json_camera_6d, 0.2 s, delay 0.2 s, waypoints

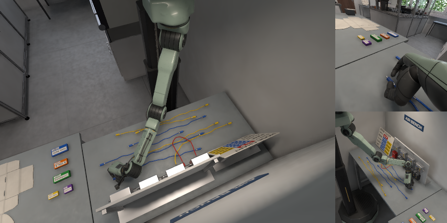R -329 426 1002, -19 76 62, -78 -50 38, 8, tips 23 37 129, 24 75 130, 8 53 89, -13 48 80. Base. Camera 1968, -1 -48 -87
{"arm": {"position": [-0.329, 0.426, 1.002], "rotation": [-0.602, 0.411, -0.685, -0.776, -0.505, 0.379], "gripper": 0.008, "thumb": [0.023, 0.037, 0.129], "index": [0.024, 0.075, 0.130], "middle": [0.008, 0.053, 0.089], "ring": [-0.013, 0.048, 0.080]}, "base": [0.000, 0.000, 0.000]}

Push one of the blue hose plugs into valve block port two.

{"arm": {"position": [-0.334, 0.431, 1.010], "rotation": [-0.601, 0.411, -0.685, -0.776, -0.505, 0.379], "gripper": 0.007, "thumb": [0.023, 0.037, 0.129], "index": [0.023, 0.075, 0.131], "middle": [0.008, 0.053, 0.089], "ring": [-0.013, 0.048, 0.080]}, "base": [0.001, 0.000, 0.000]}
